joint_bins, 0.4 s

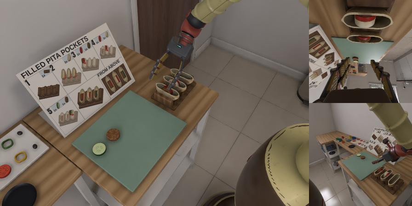R joints 9 33 41 66 47 72 30, 627 101 945, -17 73 -66, -94 -32 -12, 70. Torso joints 276. Camera 107 531 1635, 50 -38 -78, -60 -80 0

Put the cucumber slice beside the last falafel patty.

86 99 132 153 116 76 169 141 128
